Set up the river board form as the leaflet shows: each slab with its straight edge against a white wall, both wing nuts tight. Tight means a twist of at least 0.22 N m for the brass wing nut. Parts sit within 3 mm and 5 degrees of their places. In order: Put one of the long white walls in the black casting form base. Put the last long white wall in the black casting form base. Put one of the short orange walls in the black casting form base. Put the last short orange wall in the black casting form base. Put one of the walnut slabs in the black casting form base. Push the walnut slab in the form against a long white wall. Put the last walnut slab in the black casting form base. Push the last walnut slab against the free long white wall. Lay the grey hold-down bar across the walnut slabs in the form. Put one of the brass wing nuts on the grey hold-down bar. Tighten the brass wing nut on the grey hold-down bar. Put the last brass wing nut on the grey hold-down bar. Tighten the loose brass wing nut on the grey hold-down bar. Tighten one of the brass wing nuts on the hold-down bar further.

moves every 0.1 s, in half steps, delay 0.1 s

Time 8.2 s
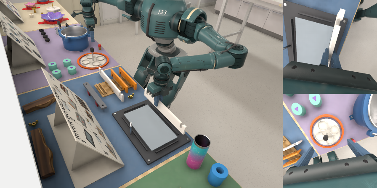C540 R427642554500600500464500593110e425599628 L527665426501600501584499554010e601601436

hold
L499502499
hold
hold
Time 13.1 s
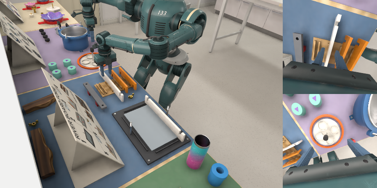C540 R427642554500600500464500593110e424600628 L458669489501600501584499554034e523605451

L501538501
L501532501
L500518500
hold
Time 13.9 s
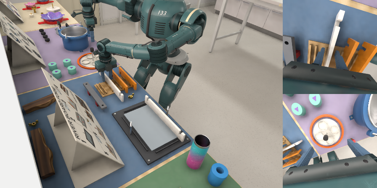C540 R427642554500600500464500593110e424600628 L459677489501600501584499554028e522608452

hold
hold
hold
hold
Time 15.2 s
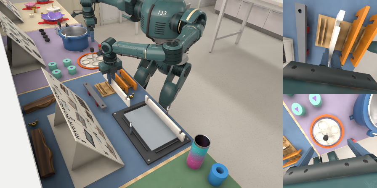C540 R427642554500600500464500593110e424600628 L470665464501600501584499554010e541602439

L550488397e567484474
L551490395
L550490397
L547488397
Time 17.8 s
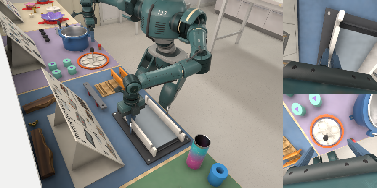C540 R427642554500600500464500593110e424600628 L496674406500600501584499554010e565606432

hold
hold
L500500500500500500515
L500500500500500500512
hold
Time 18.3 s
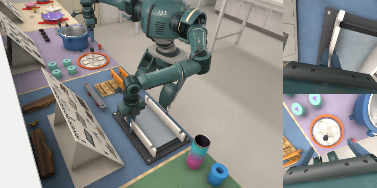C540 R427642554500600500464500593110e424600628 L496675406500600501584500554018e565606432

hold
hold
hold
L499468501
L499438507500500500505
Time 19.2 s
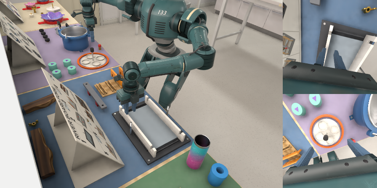C540 R427642554500600500464500593110e424599628 L494663419500600500584500554027e568600432

L485494621
L484496620501500499503
L487496620
L490496622
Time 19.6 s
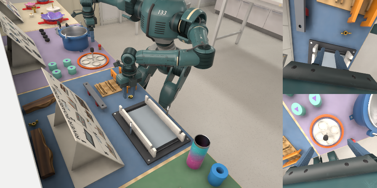C540 R427642554500600500464500593110e424599628 L491662445501600500584499554034e565599432

L488496624e456492507
L484498626500500500500e441488512
L483498624e432492517
L484500626e423500523
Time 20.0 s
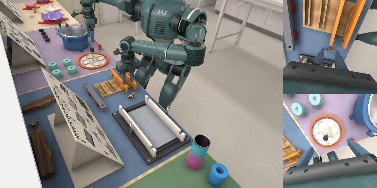C540 R427642554500600500464500593110e424600628 L489661472501600500584500554034e553598434

L485498616
L489500600
L492510568
L496518537
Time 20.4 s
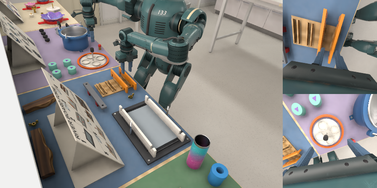C540 R426642554500600500464500593110e424599628 L486662492501600500584500554034e539598440

L499516513
L499506504
hold
hold
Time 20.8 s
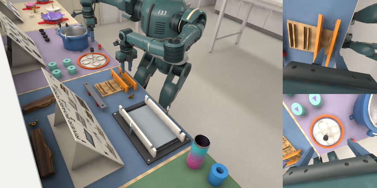C540 R427642554500600500464500593110e424599628 L486664494501600500584499554034e538600441

hold
L506518503
L509538505
L507546504
L504544501
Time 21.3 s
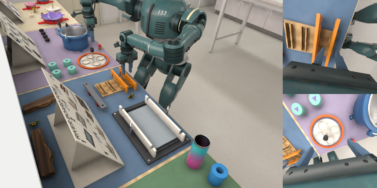C540 R427642554500600500464500593110e424599628 L487669495501600500584499554034e538603441

L501538501
L501530501
L500518500
hold
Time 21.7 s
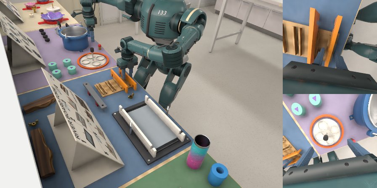C540 R427642554500600500464500593110e424599628 L488676495501600500584499554034e538607441

hold
L500498500500500500466
hold
hold
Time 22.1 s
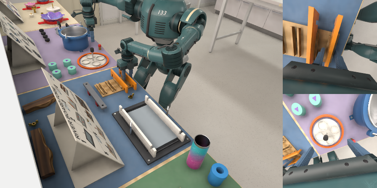C540 R427642554500600500464500593110e424599628 L488677495501600500584499554024e538607441

hold
hold
hold
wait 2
L501472496
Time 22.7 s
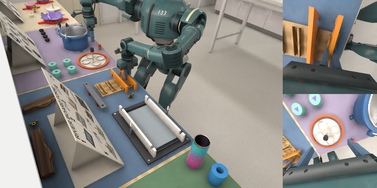C540 R427642554500600500464500593110e424599628 L487676495500600500584500554010e538607441

L506444487501496499500
L520440456503482500500
L535456424503468500500
L543464404503462497500
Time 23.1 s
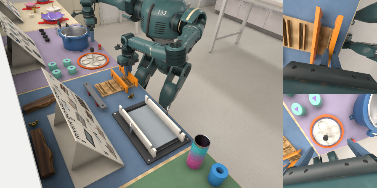C540 R426642554500600500464500593110e424599628 L490667489501600501579499561010e548601436

L544466400501460496500
L542472396501460496500
L544474391500460494500
L546476391498458493500e580482494
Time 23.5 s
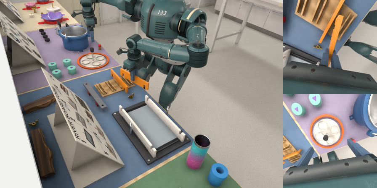C540 R427642554500600500464500593110e424599628 L499660467502600504558496581010e568598432

L544476394497458495500e571482499
L544478391495458493500e560484502
L545480390497458492500
L544482391495458493500
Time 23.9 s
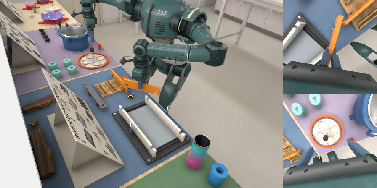C540 R427642554500600500464500593110e424600628 L509655443506600503530495595010e581595432

L542486393494458495500
L542492393494458497500
L544498391496458499500
L544504391496458502500
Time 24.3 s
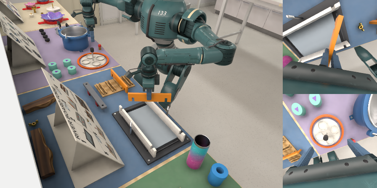C540 R427642554500600500464500593110e424600628 L518653420508600503499498600010e588595433

L542508396495458503500
L542510396495458506500
L540512396495458509500e503502500
L537514402496460507500
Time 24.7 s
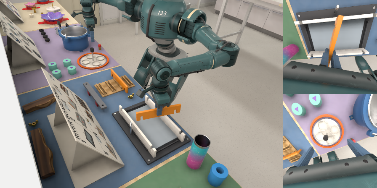C540 R427642554500600500464500593110e424600628 L527655397504600502468499595010e590597433

L533514412496466504500
L521520441497478503500
L512522468497488503500
L504516487
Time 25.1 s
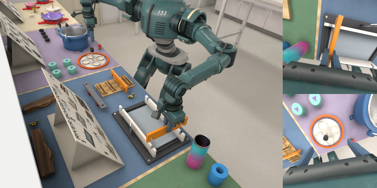C540 R427642554500600500464500593110e424600628 L533658382500600501448499585010e588599433

L501508496500498500500
L499502499
hold
hold
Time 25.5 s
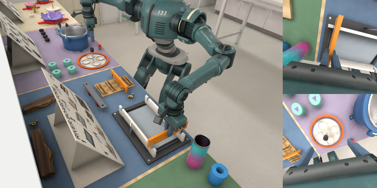C540 R427642554500600500464500593110e424600628 L534660380500600501447499585010e587599433

hold
hold
L499514501499500501500
L499528501
L501534501
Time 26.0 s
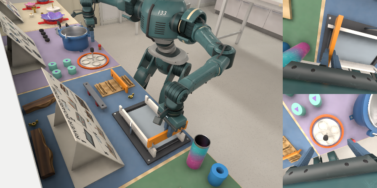C540 R427642554500600500464500593110e424600628 L533663380499600500447499585010e587600433

L500530500
L500528500
L501528501
L501526501
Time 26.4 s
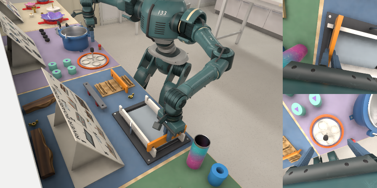C540 R427642554500600500464500593110e424600628 L534669381499600500447499585010e587603433

L501526499
L501524499
L501522499
L501514501
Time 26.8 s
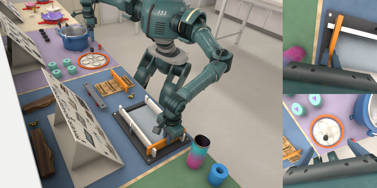C540 R427642554500600500464500593110e424600628 L534675380499600501447499585010e586605432

L500504500
hold
hold
L500502500500500500514
L500502500500500500513
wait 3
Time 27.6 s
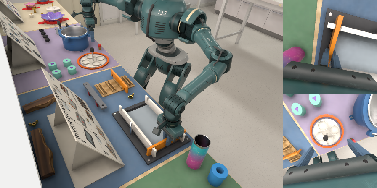C540 R427642554500600500464500593110e424600628 L534675380499600501447499585010e586605432

hold
hold
hold
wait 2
R518506473500516500486 L500468500
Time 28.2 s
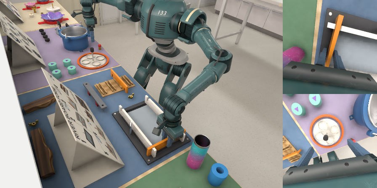C540 R427642554500600500464500593110e424600628 L534675380500600501447499585023e586605432

R538512445500532500467 L502436504
R555518423500544500500 L507430531500510500500
R566522411500550500462 L513442563500522500500
R570522407499554499500e462502377 L519448592500530500500
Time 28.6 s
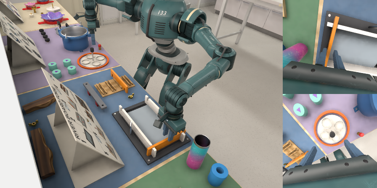C540 R435645541500600501488499599081e416601610 L535664385499600500451500587023e594600434

R567522407499556499460 L522452611500534500500
R567524407499558501500 L522458619503538500500
R570528404499558501475 L524460621503538500500
R568528403499556499500 L525462619503538500500
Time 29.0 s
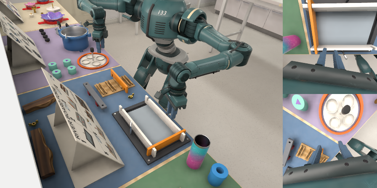C540 R450650521500600501529500596045e412602582 L539654408499600500475500597023e610598440

R568528406499556499500 L525462619501538499500
R570528407497556500500 L522464614501536499500
R569526408497556500500 L520468601503534500500
R563524412499552499500e545506398 L516478578503526500500
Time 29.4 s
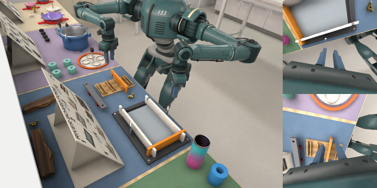C540 R464656501500600500565500576034e419606557 L544646432499600499501501600023e619598446

R552522421500546500500e543504415 L511486553503518500500
R532524446499530501500e531512447 L506494529e506494505
R514526469497516500500 L504498514501504499500
R502518489
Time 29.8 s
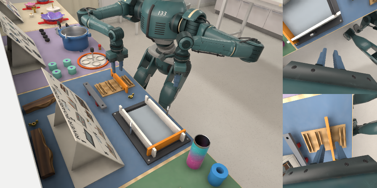C540 R474661487500600500583500556034e426608544 L547643442499600501512500599023e622597448

R498510496
hold
hold
hold
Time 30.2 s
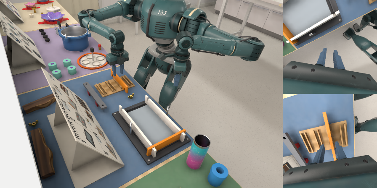C540 R474663486500600499584500554034e426609544 L547643442500600501513499599023e622597448

hold
R503518503500502500500
R507536504
R507544504
R501542501500502500500
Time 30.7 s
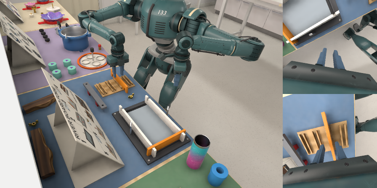C540 R475668487500600499584500554034e426612544 L547643442500600501513499599023e622597447

R501538501
R500528500500500500500
R500516500
hold
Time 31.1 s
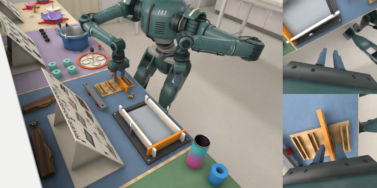C540 R475675487500600500585500553034e427615544 L547643442500600501513499599023e622597447

hold
R500500500500500500466
hold
hold
